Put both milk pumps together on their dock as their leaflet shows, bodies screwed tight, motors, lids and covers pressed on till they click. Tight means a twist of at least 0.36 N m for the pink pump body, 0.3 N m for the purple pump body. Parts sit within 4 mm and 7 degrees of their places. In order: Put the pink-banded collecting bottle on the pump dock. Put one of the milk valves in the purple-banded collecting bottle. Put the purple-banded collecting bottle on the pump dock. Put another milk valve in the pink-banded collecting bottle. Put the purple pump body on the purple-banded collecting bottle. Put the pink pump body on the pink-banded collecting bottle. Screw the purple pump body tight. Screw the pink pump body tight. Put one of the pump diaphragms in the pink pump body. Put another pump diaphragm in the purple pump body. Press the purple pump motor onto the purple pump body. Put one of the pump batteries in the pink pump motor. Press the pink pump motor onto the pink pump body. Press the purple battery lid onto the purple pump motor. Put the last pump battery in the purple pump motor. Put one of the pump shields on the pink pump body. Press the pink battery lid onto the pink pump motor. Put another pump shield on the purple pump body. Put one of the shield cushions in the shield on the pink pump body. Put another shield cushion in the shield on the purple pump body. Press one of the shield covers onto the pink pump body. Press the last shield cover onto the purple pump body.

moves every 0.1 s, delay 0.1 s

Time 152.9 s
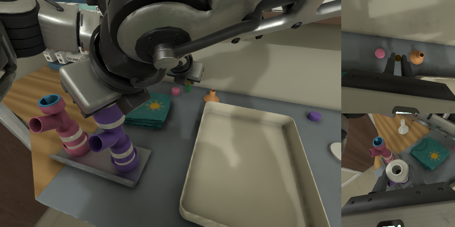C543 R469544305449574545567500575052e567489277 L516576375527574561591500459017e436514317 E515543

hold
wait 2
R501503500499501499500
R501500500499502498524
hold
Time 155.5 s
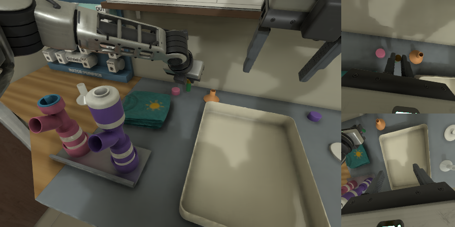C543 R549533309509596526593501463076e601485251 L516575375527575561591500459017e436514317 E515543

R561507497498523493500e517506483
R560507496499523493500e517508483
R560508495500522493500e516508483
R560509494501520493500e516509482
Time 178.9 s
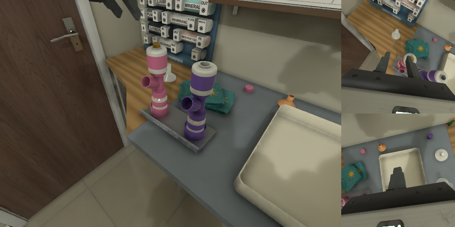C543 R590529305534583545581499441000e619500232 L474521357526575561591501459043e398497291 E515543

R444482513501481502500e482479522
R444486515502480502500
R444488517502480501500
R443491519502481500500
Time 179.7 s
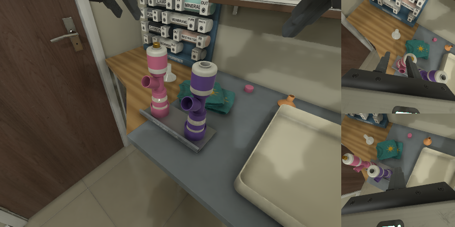C543 R540519321501580561600502495000e600488255 L475521357526575561591501459043e398497291 E515543

R449502524506483500500
R459502520505486500500
R470502514504490500500
R484501508503495500500
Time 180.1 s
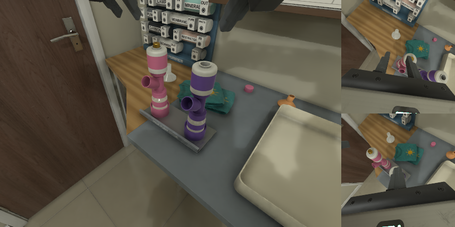C543 R520520330488575564598501518000e591489265 L475521357526575561591501459043e398497291 E515543

hold
hold
hold
hold
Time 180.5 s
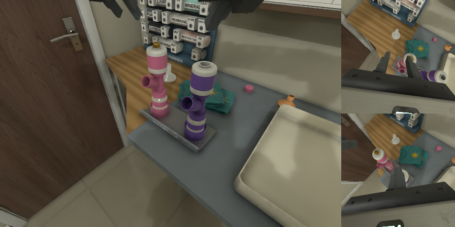C543 R517520331486574566598500521000e590489266 L475521357527575561591501459043e398497291 E515543

hold
R505488502499502500540 L502507490500502500500
R512474504498504500540e498490493 L505516478499506499500
R517461505498505500540e496486490 L507525468499509499500
R521452507498507500518 L509531463500512499500
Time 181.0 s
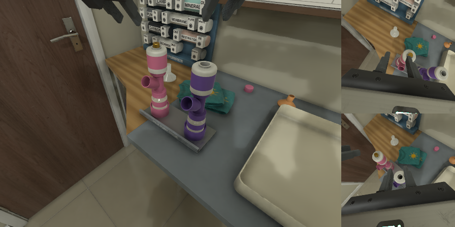C543 R521512332488575565599501517051e589485263 L476526351531575558589500454043e394501289 E515543

R524449508497509501500 L512536462500514499500
R526449509497511501500 L514539464500515498500
R530454509497513500500 L518542468501517498500
R533463508496516500500 L521544473501519497500e494517500
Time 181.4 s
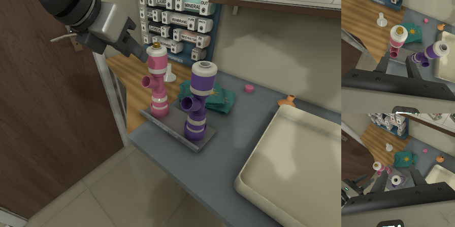C543 R532490336496578562600503502058e583479261 L482542334544574551577498436043e388510287 E515543

R535484507497519500500 L524544480502520496500e499514504
R536506505497520500500 L528544487503520496500
R534529502498519500500 L532542494503521495500
R529545498498515499500 L533538501504521495500
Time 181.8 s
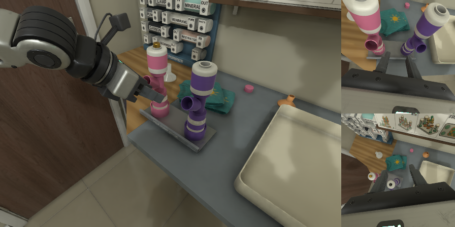C543 R547486338513582556597502474058e583478260 L493561326562569537554498416043e390516292 E515543

R525552494499511499500 L529530506504518495500
R524553492499509500500e530515492 L523520507504513496500
R524553491499507500500 L512510506502507498500
R525552491500506500500 L503503503501502499500
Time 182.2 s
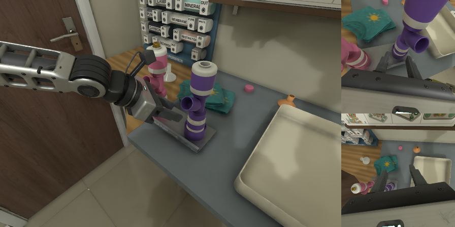C543 R559509336523582552591501458058e596485257 L505573328573563525532500405043e397518300 E515543

R527551490500506500500
R529550489499505500500
R532548489499504500500
R534546489500504500500e524521483
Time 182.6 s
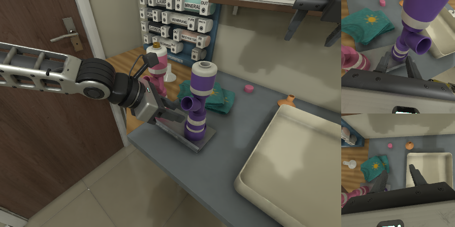C543 R571532331527582550587501451058e609496252 L505573328574563525531500405043e397519300 E515543

R536544488500504500500
R538542488499503499500
R541540488499502500500
R544537487500502500500
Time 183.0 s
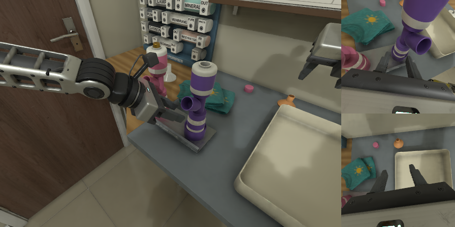C543 R587551326530582548585500447058e619506243 L505573329574563525532500405043e397518300 E515543

R546534487500502500500
R547531487500502500500
R549528487500502499500
R551526487500502499500e508517471
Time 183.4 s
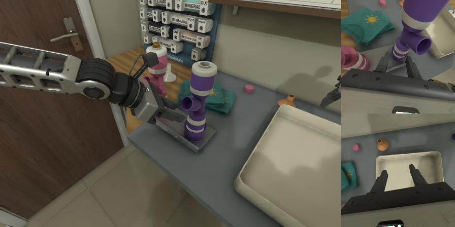C543 R608566320531582547583501444058e625518229 L505573329574563525532500405043e397518300 E515543

R552522487e506514470
R553519487500501500500
R554517487
R555515487500501500500
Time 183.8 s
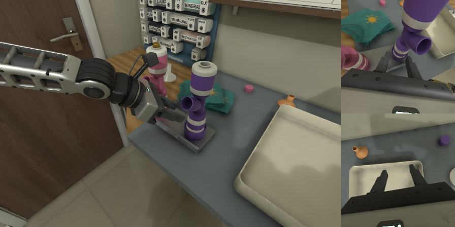C543 R632576314532582546582500443058e627524217 L505573329574563525532500405043e397519300 E515543

R556511487
R556509488
R555507488
R553505489500501499500
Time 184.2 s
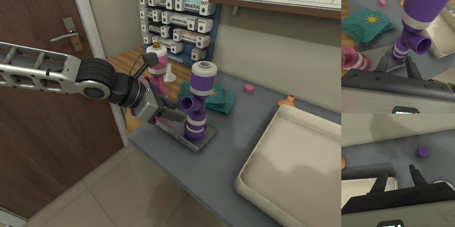C543 R656581309533582546582500442058e628527212 L505573329574563525532500405043e397519300 E515543

R544504491
R532503493
R517501496
hold
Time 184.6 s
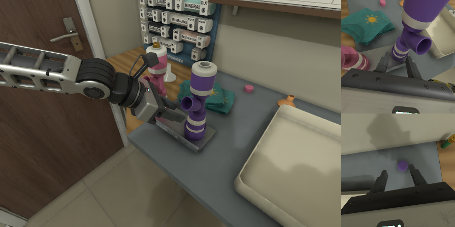C543 R674583305533582546581500442058e628528214 L505573329574563525532500405043e397519300 E515543

hold
R500500500
R501501501 L502501500
R503506503 L506506501
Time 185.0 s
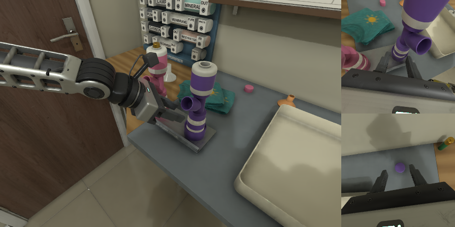C543 R674582305534582546581500441058e628528214 L505573329574563525532500405043e397519300 E515543

R506512506e499495511 L511512503
R507517507 L515516505
R506518507501500500500 L515519504500501501500
R503520503 L511519502
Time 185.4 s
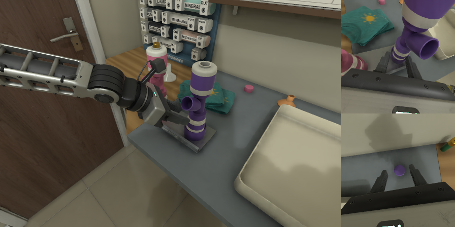C543 R677588308534582546581500442058e628527219 L510579330574563524531500405043e403522305 E515543

R502517501 L506518501
R501514501 L503521503
R501511502499500500460 L502524503499499503460
R502506501500500500460 L503523504499498505460
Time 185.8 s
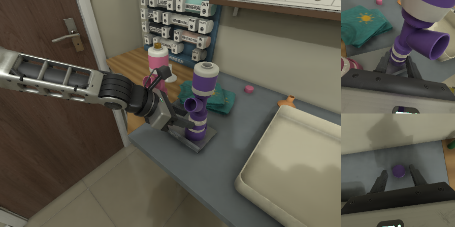C543 R677594308534582547581500442058e628528222 L512581330577560523529499404041e403525306 E515543

R502504501500500501460 L501523508499497506468
R501503503499500501490
R501503503499500500490
R501503503500500500490
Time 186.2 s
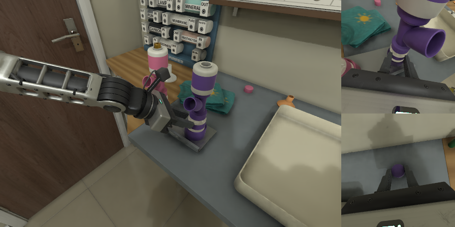C543 R677595309534582547581500442034e628528222 L513581329578558523529499404031e403526306 E515543

hold
hold
hold
hold
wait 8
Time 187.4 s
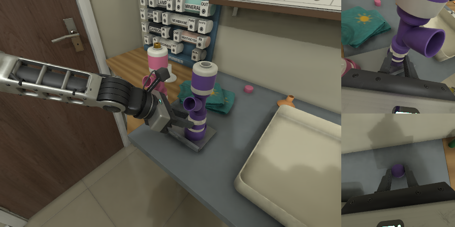C543 R677595309534581547581501442033e628528222 L513581329578558523529500404030e403526306 E515543

hold
hold
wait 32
L501522509
R501499502 L499517508
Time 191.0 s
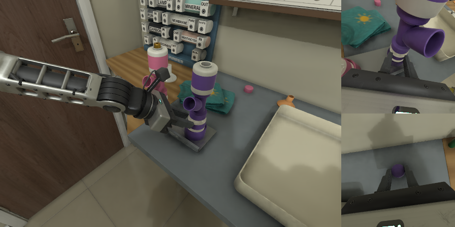C543 R677595309534581547581501442033e628528222 L513581329578559523529500404030e403526306 E515543

R500494501 L496510507e506493503
R499486498 L491497503e499485497
R497481496 L485484498
R495479494 L480467486500500502500
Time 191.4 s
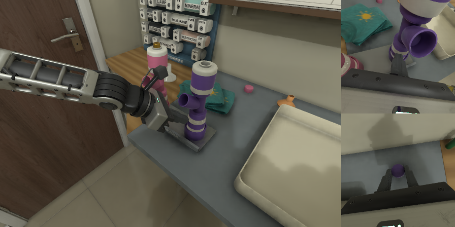C543 R676590307533582547581500442033e628527217 L509579328574562523531499405000e399520302 E515543

R495482494 L476459477500501501500
R498492497 L479455473500502501500
R499499500 L483453472500503501500
L489449475500504500500
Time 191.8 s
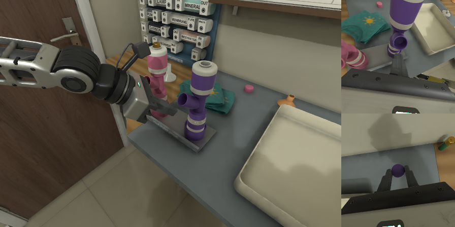C543 R675584305533582547581500442033e628527214 L499560319574563523529500404000e388515289 E515543

L496447480500504500500e492488485
L505446488500505500500e504479496
L514447497500505500500e514474506
L524452508499505500500e524471515
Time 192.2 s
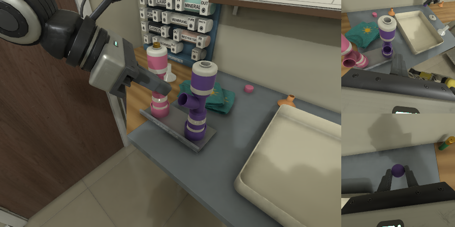C543 R675584305533582547581500442033e628527214 L499537312575563518523500403000e389507287 E515543

L531458517500505500500
L534470527500506499500
L532482533500506499500
R500500500 L524493532500504499500
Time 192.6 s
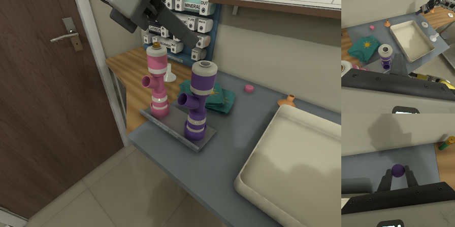C543 R675584305534582547581500442033e628527214 L512521321576564511515500401000e404498298 E515543

L516500526500503499500e520500514
L508502515
hold
hold
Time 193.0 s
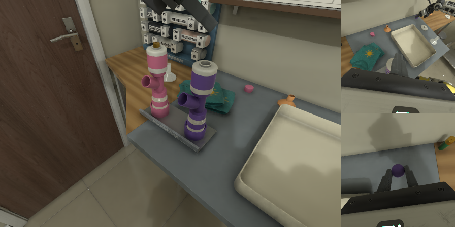C543 R675584305533582547581500442033e628527214 L519520330577563508511499401000e410498301 E515543

hold
L499503500498495504540
L499506500495489509540
L500508499492483513540
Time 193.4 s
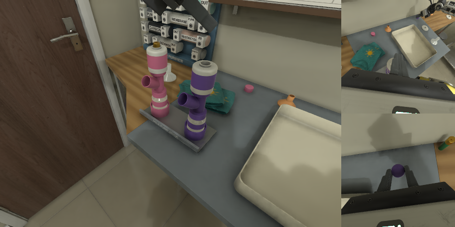C543 R675584305533582547581500442033e628527214 L518521330574567511516498401028e411495300 E515543

L499510498490478515536
L498510498491474515500e525467488
L497510499492473515500e529467486
L497509499493473515500e532470486
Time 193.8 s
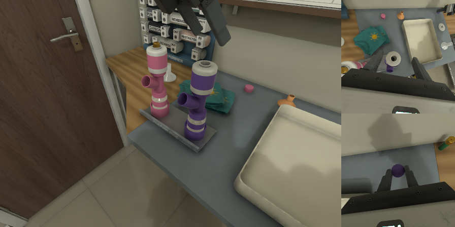C543 R675584305533582547581500442033e628527214 L518525329551583522550492414076e422481296 E515543

L497509498495474514500e533475487
L498507498497478511500e529482488
L498505499498484508500e522488491
L499502500499491504500
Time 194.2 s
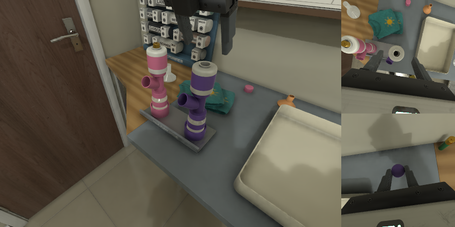C543 R675584305533582547581500442033e628527214 L517529329525592530578499437076e435473291 E515543

R500500500
hold
hold
L502505501
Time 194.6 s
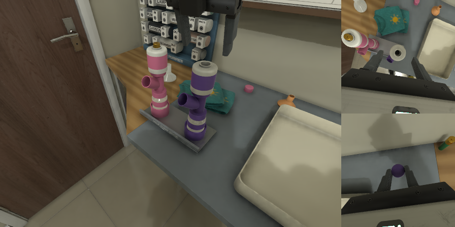C543 R675584305533582547581500442033e628527214 L516529329522593531581500442076e436472290 E515543

L503509503
L503513504
L504516504
L503518503
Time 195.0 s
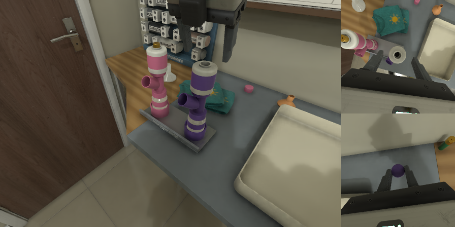C543 R675584305533582547581500442033e628527214 L518534330522593531581500441076e438474292 E515543

L501519501
L500517500
L500514500
L500511500e502500500
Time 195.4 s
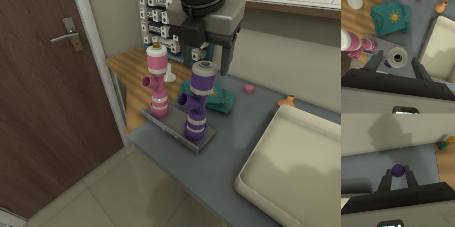C543 R675584305533582547581500442033e628527214 L518542330522593531581500441076e438476295 E515543

L500507500
hold
L500501500
L500500500500501500460
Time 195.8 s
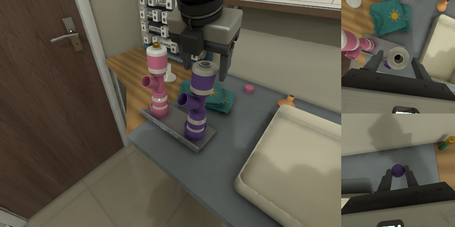C543 R675584305533582547581500442033e628527214 L518544331522593531581500441076e439475294 E515543

L500500500500501500460
L500500500500500500460
L500500500500500500490
L500500500500500500490
L500500500500500500490
L500500500500499500500
L500500500500496500500
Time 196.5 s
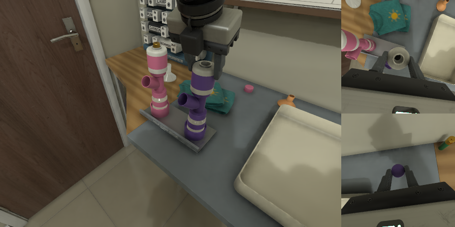C543 R675584305533582547581500442033e628527214 L518544331522593531581500441053e439475294 E515543

L500500500500492500500
L500500500500488500500
L500500501500485500500
L500500501500484500500
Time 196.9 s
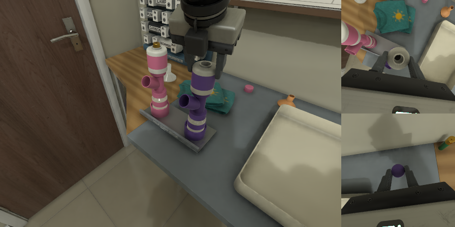C543 R675584305533582547581500442033e628527214 L518544331516593534590500456053e443473292 E515543

L499500501500484500500
L499500500500487500500e508498498
L500500500500491500500
L500500500500495500500
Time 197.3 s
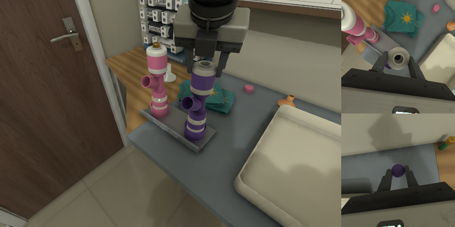C543 R675584305533582547581500442033e628527214 L518544331510593536597500474053e447472291 E515543

L500500500500498500523
hold
hold
hold
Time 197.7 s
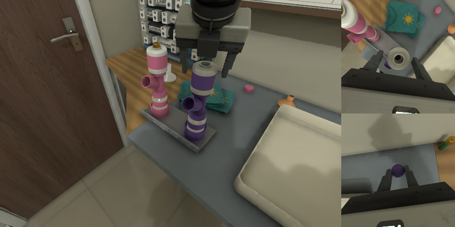C543 R675584305533582547581500442033e628527214 L518544331509593536597500476076e447472291 E515543

L500499500
L500493500
L500484500
L500475498
L499468497
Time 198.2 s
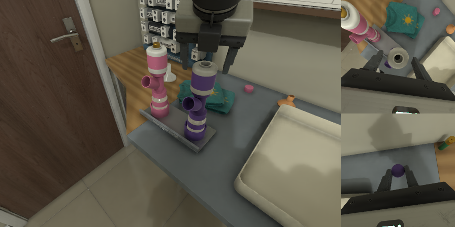C543 R675584305533582547581500442033e628527214 L518539331509593537597500476076e446471290 E515543

L498463494
L498461491
L498465491
L498473493
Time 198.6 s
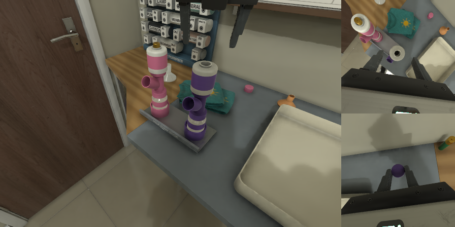C543 R675584305533582547581500442033e628527214 L517522328509593537597500476076e443468286 E515543

L499486496e500496493
hold
L500500500
hold
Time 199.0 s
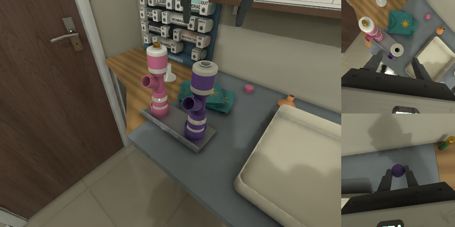C543 R675584305533582547581500442033e628527214 L517517326509593536597500476076e443467284 E515543

R499499500 L500500500500500500466
R498493497
R496485493
R492478490
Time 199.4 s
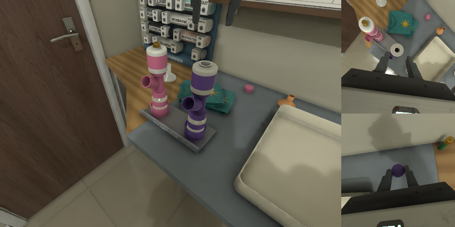C543 R674581303533582547581500442033e628527212 L517517326509593536597500476042e443467284 E515543

R491474488
R492477489
R494483492
R497491496
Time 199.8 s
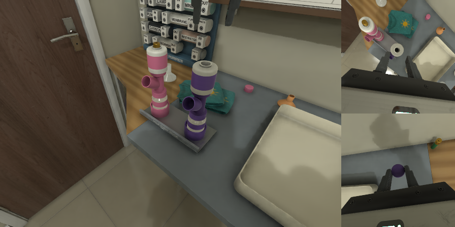C543 R670571299534582547581500442033e627529205 L517517326509593536597500476042e443467284 E515543

hold
hold
B500500499
R500500500 B495500493
B485500483
